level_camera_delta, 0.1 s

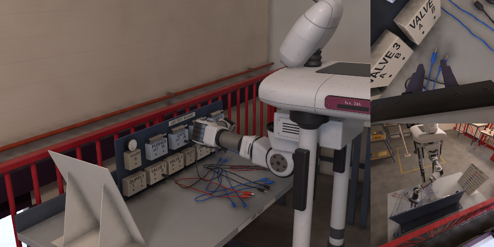R 150 753 2006, -8 77 63, 99 0 13, 34. Base. Camera 824, -1 29 96, 100 4 0

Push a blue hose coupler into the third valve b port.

R502503502500500500500 B500500500
